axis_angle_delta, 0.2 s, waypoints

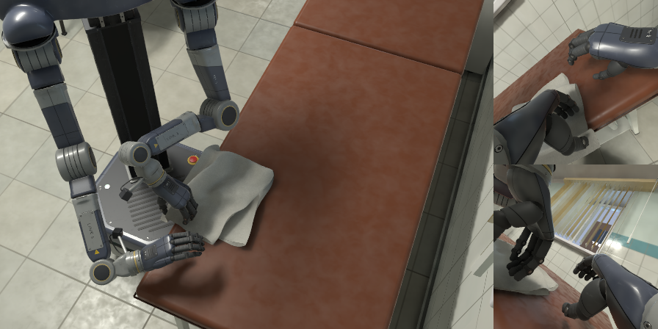R 557 17 757, 9 84 -53, 6 53 85, 60, tips 15 9 124, 21 84 125, 4 84 125, -13 85 122, -28 87 109. L 431 6 728, 3 -4 -100, -70 -71 0, 50, tips 15 -12 125, 21 -78 126, 4 -77 126, -13 -79 123, -27 -82 111. Camera 1214 -85 2073, -53 21 -82, 36 93 0

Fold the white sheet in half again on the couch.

right position: 0.0 0.0 0.0; rotation: -0.86 0.51 0.06 0.1; gripper: 6.0; thumb: 0.0 0.0 0.0; index: 0.0 0.0 0.0; middle: 0.0 0.0 0.0; ring: 0.0 0.0 0.0; little: 0.0 -0.1 0.0
left position: 0.1 0.1 0.2; rotation: -0.20 0.97 -0.13 0.1; gripper: 5.7; thumb: 0.0 0.1 -0.1; index: 0.0 -0.5 0.0; middle: 0.0 -0.5 0.0; ring: 0.1 -0.4 -0.2; little: 0.0 -0.3 -0.1
